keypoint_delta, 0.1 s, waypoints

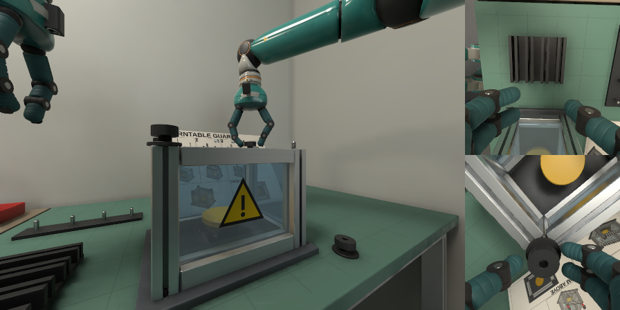R 49 -38 423, 0 100 0, -98 0 19, 38, tips 0 -28 145, 12 27 146, -12 27 147. L -267 -62 190, 0 100 0, -42 0 91, 43, tips 0 31 145, 12 -30 146, -12 -30 146. Base. Head -17 0. Camera 175, 0 0 100, 100 0 0

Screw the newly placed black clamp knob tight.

R501501500505500519495500481t500499500i500499500m500500500 L500500500502500496498500504t500501500i500501500m500501500 B500500500 E501500
